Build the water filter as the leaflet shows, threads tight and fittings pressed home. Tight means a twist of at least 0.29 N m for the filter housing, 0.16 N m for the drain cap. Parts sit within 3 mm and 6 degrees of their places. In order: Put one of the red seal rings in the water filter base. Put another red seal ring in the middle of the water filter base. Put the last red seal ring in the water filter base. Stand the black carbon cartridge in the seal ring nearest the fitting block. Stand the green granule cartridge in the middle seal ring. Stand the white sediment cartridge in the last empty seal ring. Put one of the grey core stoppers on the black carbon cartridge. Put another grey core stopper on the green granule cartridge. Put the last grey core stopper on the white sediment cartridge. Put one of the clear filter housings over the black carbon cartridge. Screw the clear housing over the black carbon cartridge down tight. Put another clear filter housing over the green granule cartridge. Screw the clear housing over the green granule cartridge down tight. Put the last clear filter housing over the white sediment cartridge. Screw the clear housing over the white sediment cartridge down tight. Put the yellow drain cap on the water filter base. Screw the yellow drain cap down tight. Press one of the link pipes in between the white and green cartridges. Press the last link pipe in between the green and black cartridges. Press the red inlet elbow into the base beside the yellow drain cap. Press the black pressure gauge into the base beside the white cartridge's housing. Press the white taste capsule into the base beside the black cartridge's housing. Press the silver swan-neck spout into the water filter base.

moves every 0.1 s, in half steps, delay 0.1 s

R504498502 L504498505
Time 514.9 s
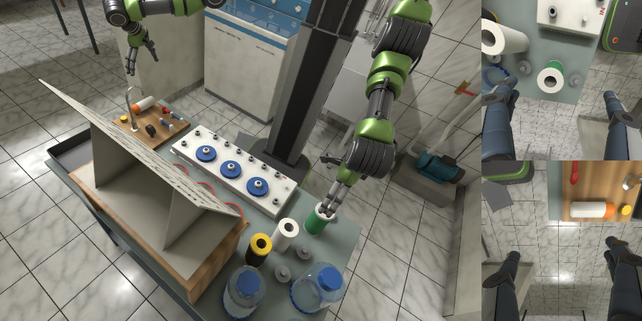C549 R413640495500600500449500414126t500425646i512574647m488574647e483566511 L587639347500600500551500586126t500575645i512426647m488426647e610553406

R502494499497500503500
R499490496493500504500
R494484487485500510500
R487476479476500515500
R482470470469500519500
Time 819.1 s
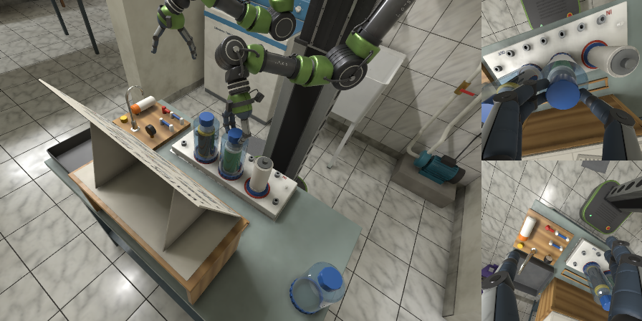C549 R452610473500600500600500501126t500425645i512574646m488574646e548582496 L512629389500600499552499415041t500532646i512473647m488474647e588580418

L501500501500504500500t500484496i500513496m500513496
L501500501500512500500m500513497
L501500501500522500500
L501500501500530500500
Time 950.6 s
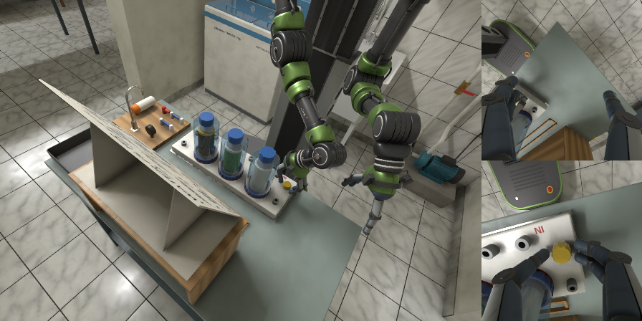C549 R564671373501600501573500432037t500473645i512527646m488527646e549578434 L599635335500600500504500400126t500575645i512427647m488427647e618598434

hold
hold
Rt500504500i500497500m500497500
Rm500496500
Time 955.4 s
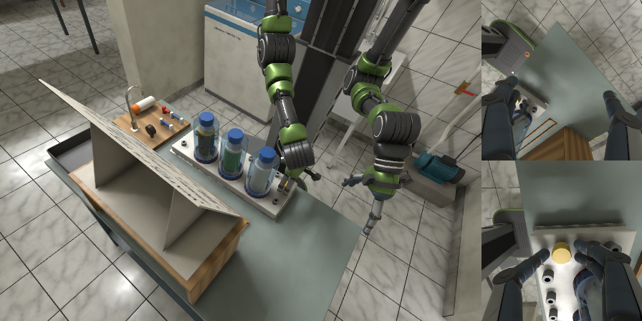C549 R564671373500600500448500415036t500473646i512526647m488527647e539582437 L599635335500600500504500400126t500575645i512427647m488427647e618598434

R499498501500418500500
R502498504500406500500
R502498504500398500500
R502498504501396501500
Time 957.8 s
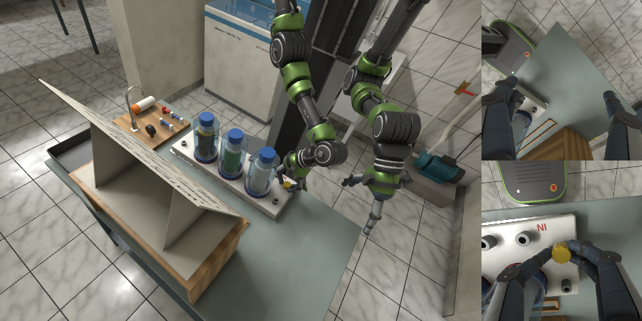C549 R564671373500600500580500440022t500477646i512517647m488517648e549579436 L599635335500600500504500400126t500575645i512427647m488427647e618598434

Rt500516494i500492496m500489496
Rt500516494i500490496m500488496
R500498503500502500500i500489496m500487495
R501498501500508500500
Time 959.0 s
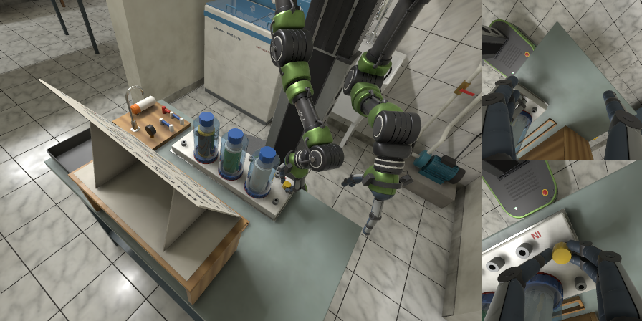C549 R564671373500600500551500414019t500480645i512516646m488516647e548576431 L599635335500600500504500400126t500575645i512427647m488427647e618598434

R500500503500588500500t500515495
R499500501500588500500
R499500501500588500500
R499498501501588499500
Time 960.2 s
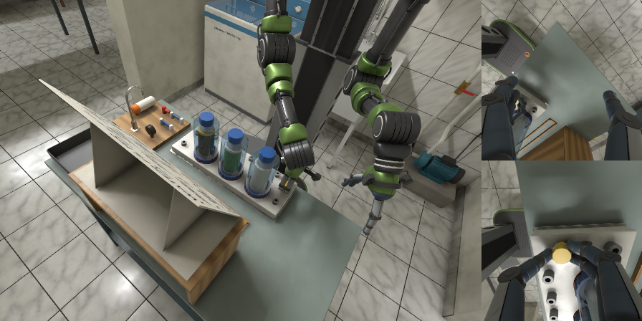C549 R564671373500600500446500416019t500480645i512516646m488516647e539582437 L599635335500600500504500400126t500575645i512427647m488427647e618598434

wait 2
Rt500508498i500496499m500493498
Rt500503499i500498499m500498499
Rt500499500i500501500m500501500
Rt500498500i500502500m500502500
Rt500497500i500503500m500503500
Rt500496500i500504500m500504500
Rt500494500i500508500m500508500
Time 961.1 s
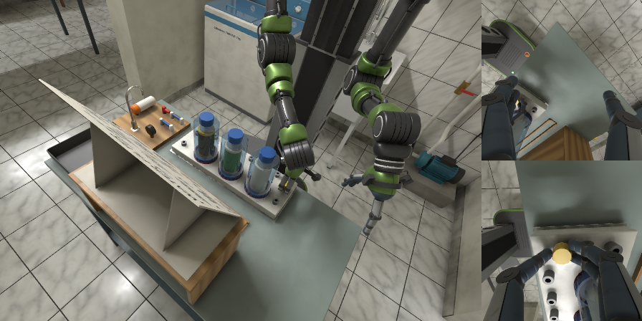C549 R564671373500600500446500416025t500477645i512518646m488519647e539582437 L599635335500600500504500400126t500575645i512427647m488427647e618598434

Rt500497500
Rt500498500
hold
R499498501500498500500i500501500
R499498501500484500500
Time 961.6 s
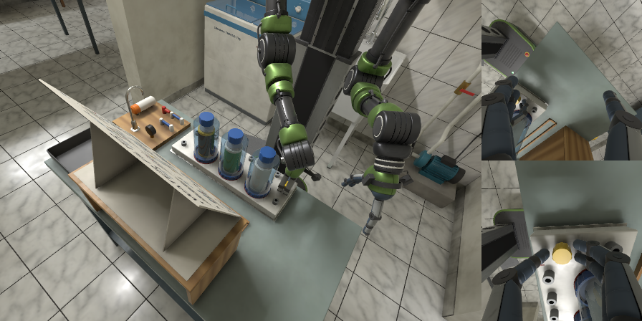C549 R564671373500600500446500416036t500473645i512526646m488527647e539582437 L599635335500600500504500400126t500575645i512427647m488427647e618598434

R499498501500466500500
R500498503500440500500
R500498503500420500500
R500498503500404500500
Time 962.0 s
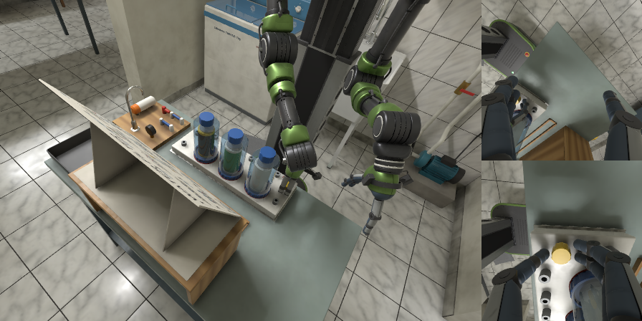C549 R564671373500600500459500409037t500472645i512526646m488527647e540580435 L599635335500600500504500400126t500575645i512427647m488427647e618598434

R500498503500398500500
R500498503500396500500
R499498504501394501500
R499496504501394501500
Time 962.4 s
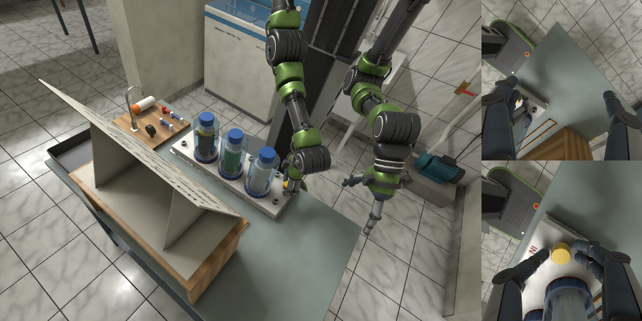C549 R564672373501600499510499401037t500472645i512526646m488527647e545575430 L599635335500600500504500400126t500575645i512427647m488427647e618598434

R500496506500398503500
R500496506499410501500
R500498506499428501500
R500496503500446500500
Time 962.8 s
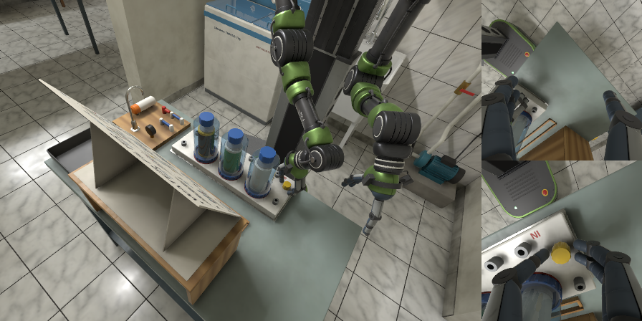C549 R564671373500600500561500421037t500472645i512526646m488527647e548576432 L599635335500600500504500400126t500575645i512427647m488427647e618598434

R500496503501462501500
hold
R500498503500488500500
hold
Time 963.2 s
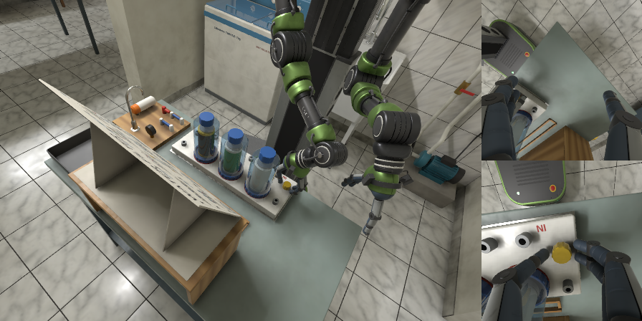C549 R564671373500600501579500438037t500472645i512526646m488527647e549578435 L599635335500600500504500400126t500575645i512427647m488427647e618598434

Rt500504500i500496500m500495499
Rt500505500m500494499
Rt500505500i500496500m500494500
Rt500505500i500496500m500495500
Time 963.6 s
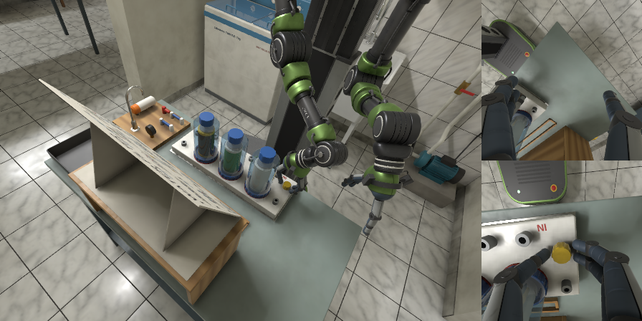C549 R564671373500600501580500440031t500475645i512523646m488524646e549579436 L599635335500600500504500400126t500575645i512427647m488427647e618598434

Rt500505500i500496500m500495500
Rt500502500i500496500m500495500
Rt500499500i500496500m500495500
Ri500496500m500501500
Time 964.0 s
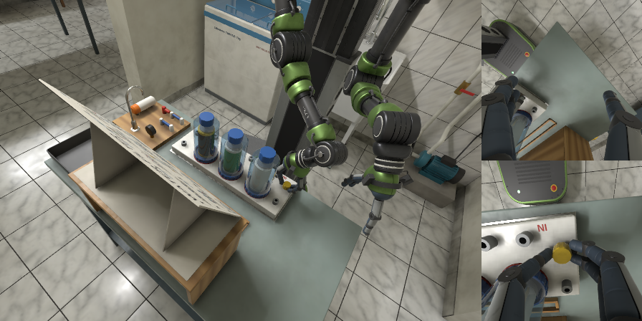C549 R564671373500600501580500440023t500479646i512519646m488518647e549579436 L599635335500600500504500400126t500575645i512427647m488427647e618598434

R499498501499502501500i500496501m500501500
R499500501499508501500i500496500
R499500501500516500500t500503499i500499499m500497499
R499500501500526500500t500507498i500496498m500494498
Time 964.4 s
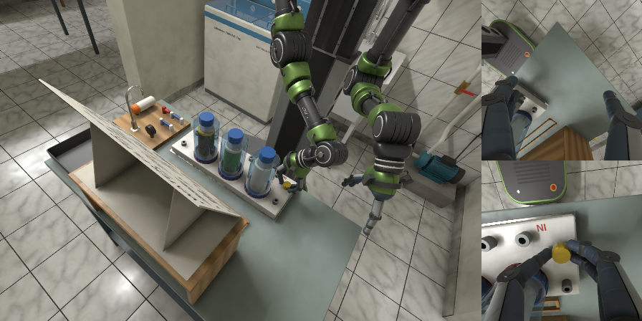C549 R564671373500600500579500438023t500477646i512516647m488519647e549579436 L599635335500600500504500400126t500575645i512427647m488427647e618598434

R499500501500538500500t500508497m500493498
R499500501500554500500i500495498
R499498501500570500500t500508497i500494498m500493498
R499498501500580500500t500510497i500493498m500493498
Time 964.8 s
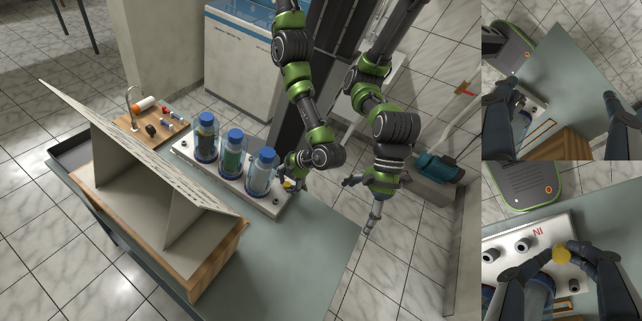C549 R564671373500600500564500423019t500480645i512515646m488516646e549577433 L599635335500600500504500400126t500575645i512427647m488427647e618598434

R499498501500586500500t500511496i500492497m500492497
R497498503500588500500t500513496i500491497m500491497
R499498504500588500500t500514495m500490496
R499498501500588500500
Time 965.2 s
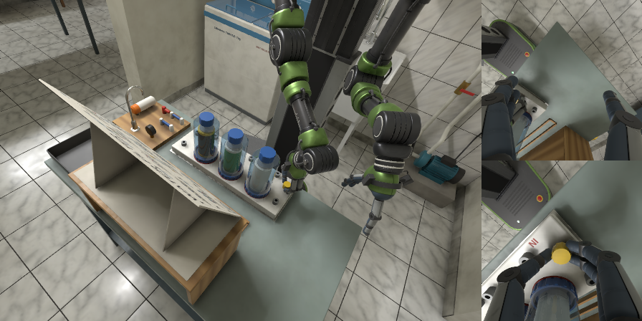C549 R564671373500600500524500403018t500480645i512515646m488516646e547574429 L599635335500600500504500400126t500575645i512427647m488427647e618598434

R499498501500588500500
R499498501499590499500i500490496
R499496501499588499500
R500496503500576497500
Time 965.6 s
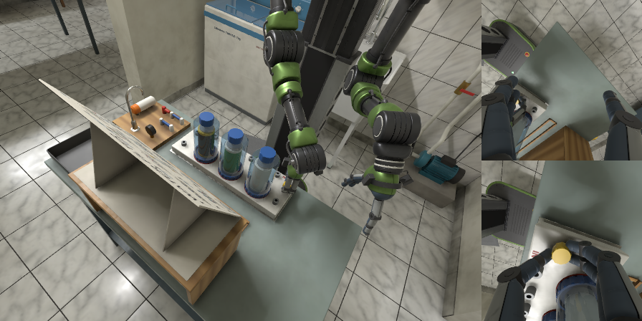C549 R564671373499600500476500403018t500480645i512514646m488516646e542577431 L599635335500600500504500400126t500575645i512427647m488427647e618598434

R500496503501560499500
R500498503501538499500
Rt500509497i500494498m500494498
hold
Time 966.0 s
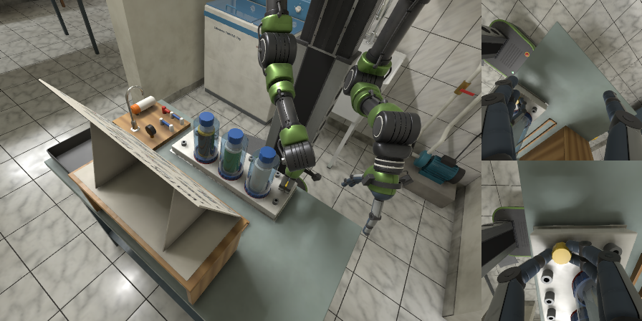C549 R564671373500600500448500415018t500480645i512515646m488516646e539581436 L599635335500600500504500400126t500575645i512427647m488427647e618598434

hold
Rm500493498
hold
Rt500507498i500495498m500495498
Rt500502499i500498499m500498499
Rt500499500i500501500m500501500
Rt500498500i500502500m500502500
Rt500497500i500503500m500503500
Rt500496500i500504500m500504500
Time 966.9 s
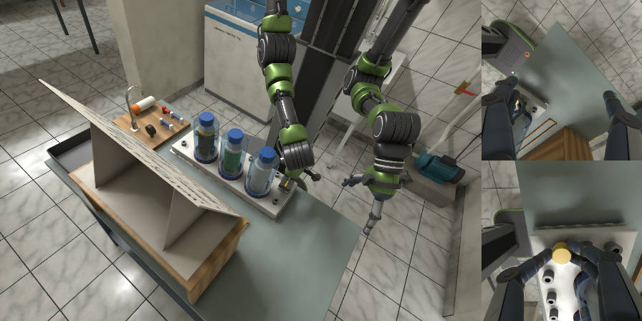C549 R564671373500600500446500416022t500478645i512516646m488518646e539582436 L599635335500600500504500400126t500575645i512427647m488427647e618598434

Rt500494500i500510500m500508500
Rt500497500i500508500
hold
hold
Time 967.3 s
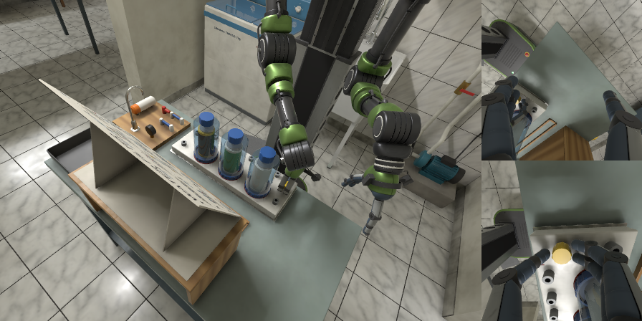C549 R564671373500600500446500416034t500473645i512524646m488524646e539582436 L599635335500600500504500400126t500575645i512427647m488427647e618598434

R499498501500498500500t500499501i500501501
R499498501499484501500
R499498501497466500500
R500498503499442499500
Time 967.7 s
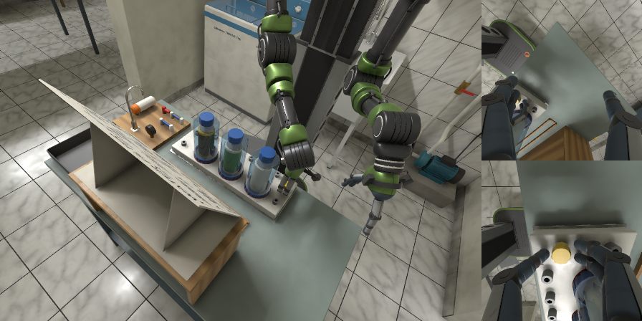C549 R564671373500600500449500414037t500472646i512527647m488526646e539581436 L599635335500600500504500400126t500575645i512427647m488427647e618598434

R499498504500420500500
R500498503500406500500
R500498503501398501500
R500498503501396501500
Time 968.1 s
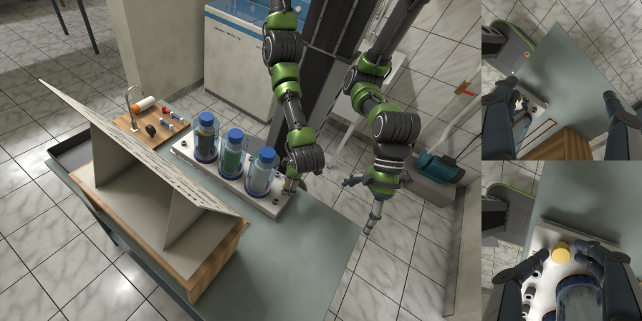C549 R564671373501600499489499401037t500472646i512527647m488526646e542578432 L599635335500600500504500400126t500575645i512427647m488427647e618598434

R500496506501394501500
R500496506500394500500
R500496506500396500500
R499498504500410500500
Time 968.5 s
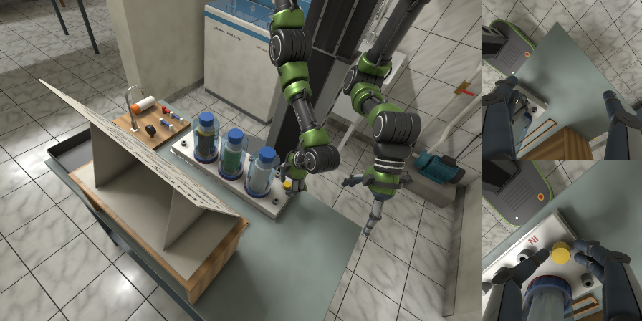C549 R564671373501600500544499410037t500472646i512527647m488526646e547575430 L599635335500600500504500400126t500575645i512427647m488427647e618598434

R499498504500428503500
R500496503500446503500
R502498504500462503500
R500498503499476501500
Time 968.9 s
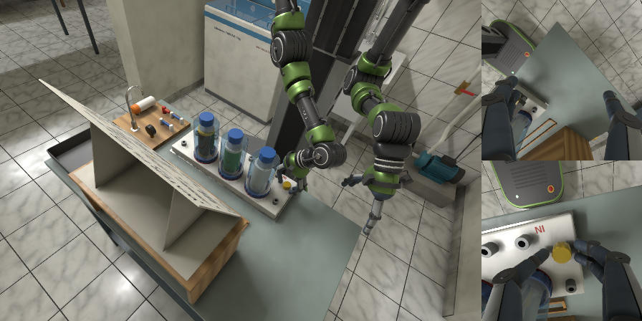C549 R564671373500600500575500434037t500472646i512527647m488526646e549578434 L599635335500600500504500400126t500575645i512427647m488427647e618598434

hold
hold
Rt500505500i500495500m500497501
Rt500506500i500494500m500496501
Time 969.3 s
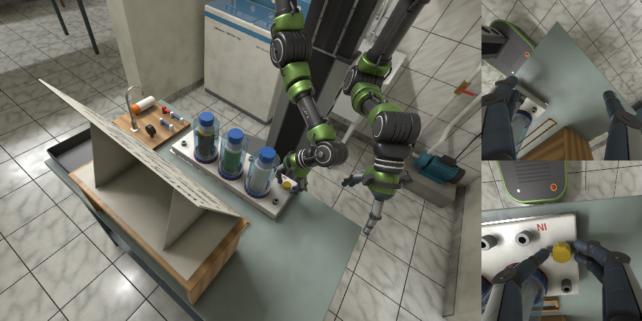C549 R564671373500600500580500440037t500472646i512527647m488526646e549579436 L599635335500600500504500400126t500575645i512427647m488427647e618598434

Rt500506500i500494500m500495500
Rt500506500i500494500m500494500
Rt500506500i500494500m500494500
Rt500501500i500494500m500494500
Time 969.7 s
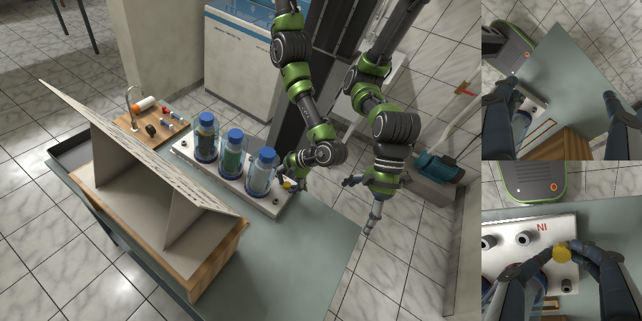C549 R564671373500600500580500440024t500479646i512519647m488521647e549579436 L599635335500600500504500400126t500575645i512427647m488427647e618598434

Ri500494500m500494500
Ri500499499m500494499
Rt500506498i500496498m500497499
Rt500513496i500492497m500495498
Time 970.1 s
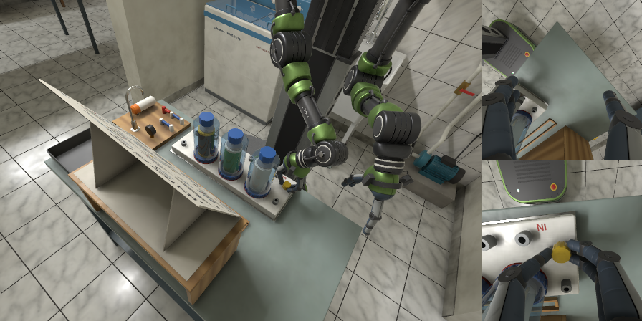C549 R564671373500600500580500440021t500478646i512517647m488516647e549579436 L599635335500600500504500400126t500575645i512427647m488427647e618598434

Rt500514495i500491497m500493497
Ri500491497
R500498503500502500500m500492497
R501498501500508500500i500490497
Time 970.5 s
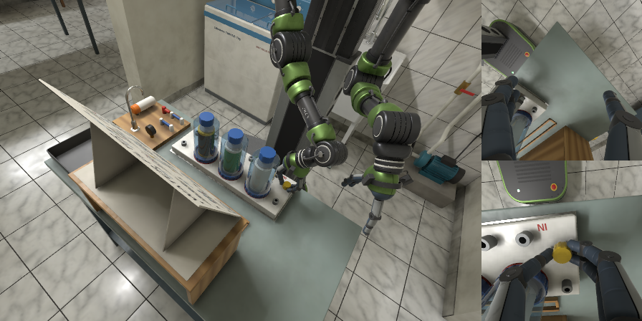C549 R564671373500600500580500440018t500481645i512516647m488516647e549579436 L599635335500600500504500400126t500575645i512427647m488427647e618598434

R501498501500516500500
R500498503500526500500
R500500503500538500500
R500498503500554500500t500514495i500489496m500491496
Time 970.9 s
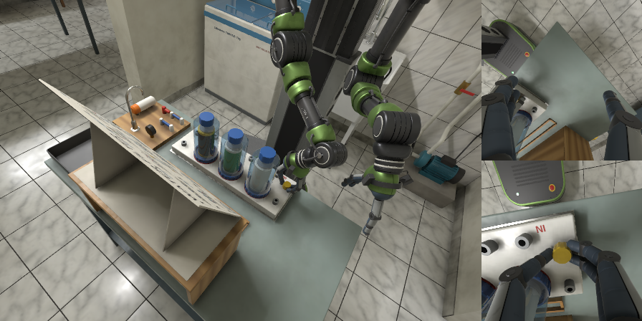C549 R564671373500600500574500433018t500481645i512516647m488516647e549578435 L599635335500600500504500400126t500575645i512427647m488427647e618598434

R499498501500570500500t500512496i500491497m500492497
R500498503500580500500t500513495i500490496m500492497
R500498503500586500500t500512496i500491497m500493497
R499498501500588500500t500513495i500490496m500492497
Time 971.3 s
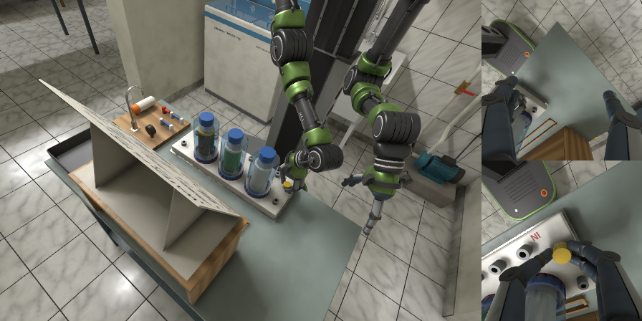C549 R564671373500600500546500411018t500481645i512516647m488516646e548575431 L599635335500600500504500400126t500575645i512427647m488427647e618598434

R499498501500588497500t500515494i500489496m500490496
R499498501500588497500t500516494i500488496m500489496
R500498500499588499500
R500498500500588500500
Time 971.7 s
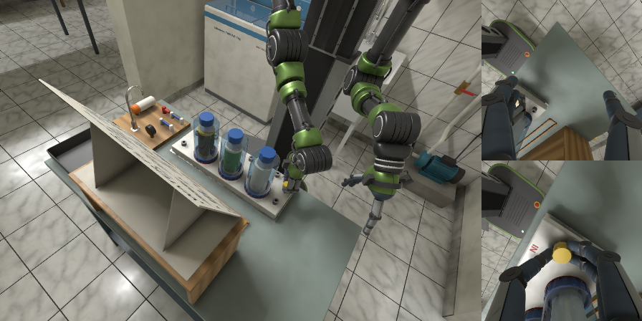C549 R564671373500600500500500400017t500481645i512516647m488515646e544576430 L599635335500600500504500400126t500575645i512427647m488427647e618598434

R501498501500586500500
R500498503500576500500
R500498503499560499500
R500498503499538499500
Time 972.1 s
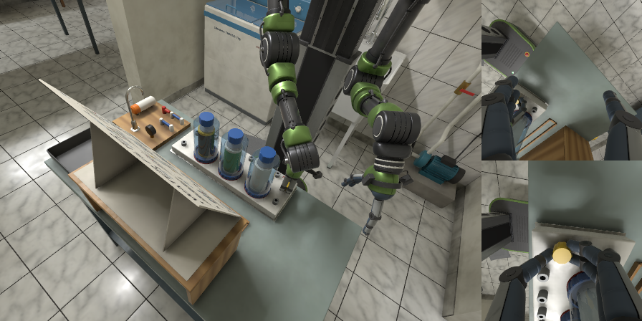C549 R564671373499600500457500410017t500481645i512516647m488515646e540580434 L599635335500600500504500400126t500575645i512427647m488427647e618598434

Rt500511496i500491497m500493498
hold
hold
R500498500500502500500
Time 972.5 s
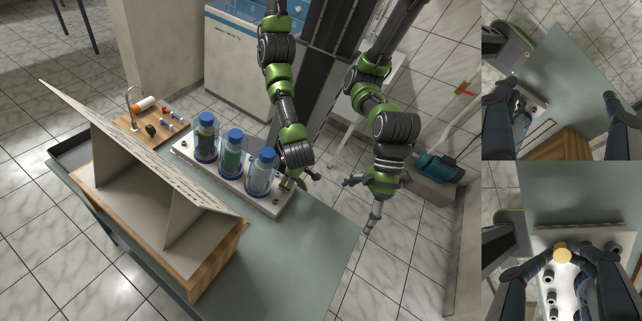C549 R564671373500600500446500416018t500481645i512516647m488516646e539582437 L599635335500600500504500400126t500575645i512427647m488427647e618598434

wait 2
Rt500513496m500491497
Rt500510496i500492497m500493497
Rt500503499i500497499m500498499
Rt500499500i500501500m500501500
Rt500498500i500502500m500502500
Rt500497500i500504500m500504500
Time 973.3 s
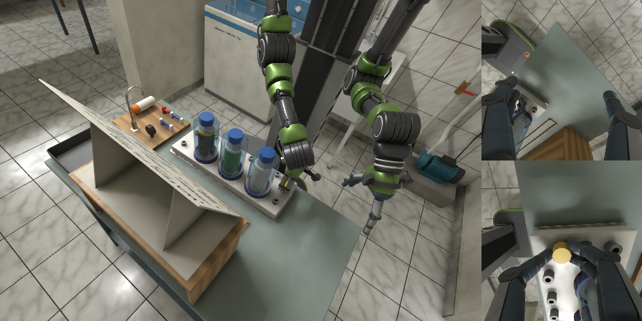C549 R564671373500600500446500416019t500480646i512516647m488516646e539582437 L599635335500600500504500400126t500575645i512427647m488427647e618598434

R500500503t500496500i500505500m500505500
Rt500492500i500509500m500510500
Rt500495500m500507500
Rt500498500
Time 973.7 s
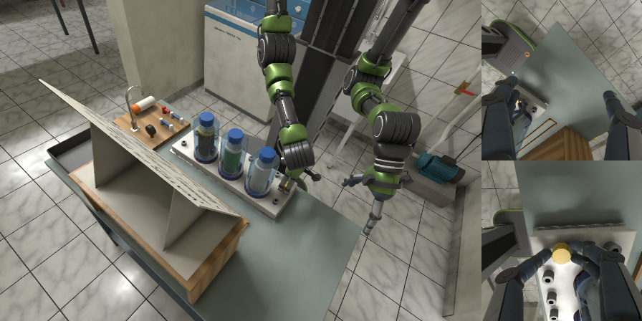C549 R564671373500600500446500416030t500474646i512522647m488522646e539582437 L599635335500600500504500400126t500575645i512427647m488427647e618598434

hold
R500498503500496500500
R500498503500484500500
R500498503500466500500
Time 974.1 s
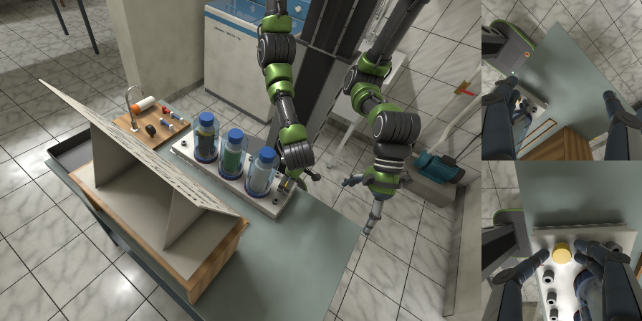C549 R564671373500600500446500416037t500472646i512527647m488526646e539582437 L599635335500600500504500400126t500575645i512427647m488427647e618598434

R499498501500440500500
R499498501500420500500
R500498503500404500500
R500496503500398500500
